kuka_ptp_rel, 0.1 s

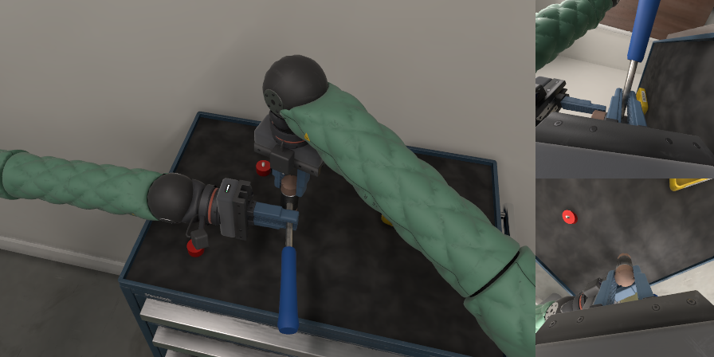R joints 87 52 -74 117 -86 103 -108, 682 -229 165, 1 0 -100, -13 -99 0, 30. L joints 65 27 -79 116 -137 10 -65, 638 -247 126, 15 -99 0, 0 0 -100, 10. Torso joints 682. Camera 177 -386 817, 59 23 -77, 36 -93 0

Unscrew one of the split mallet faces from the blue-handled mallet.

R: PTP_REL {A1 -0.30, A2 0.01, A3 0.38, A4 0.03, A5 -0.08, A6 0.06, A7 -8.64}
R: GRIP(24.1)
L: GRIP(0.0)
